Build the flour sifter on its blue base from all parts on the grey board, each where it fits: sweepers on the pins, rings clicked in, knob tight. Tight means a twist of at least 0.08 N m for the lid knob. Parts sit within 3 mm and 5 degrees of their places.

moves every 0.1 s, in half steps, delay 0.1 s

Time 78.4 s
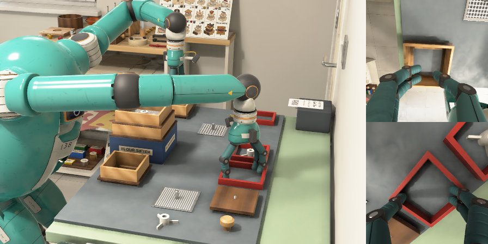C522 R541664568501600500586499551086t500449646i512552647m488552647e468605551 L494650690500600500475500403022t500520645i512481647m488481646e452592751

R502502501t500482497i500520496m500519496
Rt500477495i500520495m500520495
Rt500475494i500520495m500520495
hold
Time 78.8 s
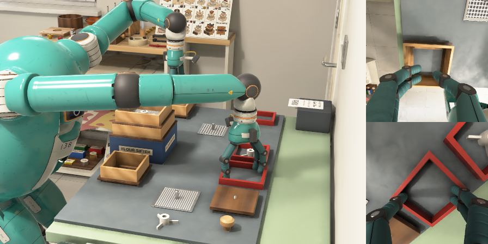C522 R541664568500600500586500551087t500451647i512555648m488555648e468605552 L494650690500600500475500403022t500520645i512481647m488481646e452592751

hold
R497482503
R490460507
R472440517500500500500
R451434525e476438453
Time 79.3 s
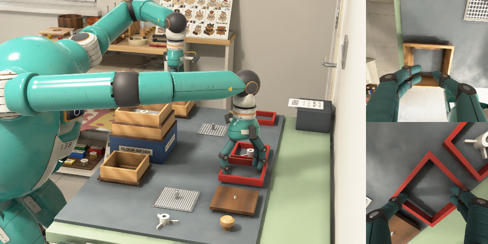C522 R540660569501600500586499551087t500451646i512555648m488555648e467602550 L494650690499600500475500403022t500520645i512481647m488481646e452592751

R438428534e468434451
R428428540e467436457
R428426541e466440467
R426426541e467444476
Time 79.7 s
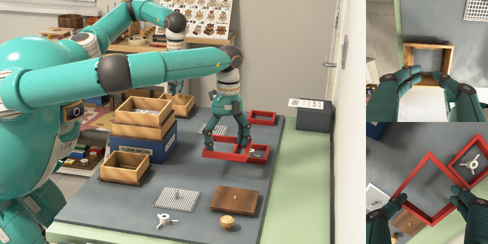C522 R528646575501600500586500551087t500451646i512555648m488555648e461589540 L494650690500600500475500403022t500520645i512481647m488481646e452592751

R426426541e470450483
R428424541e470450489
R425430545e471454492
R420440546e473458494
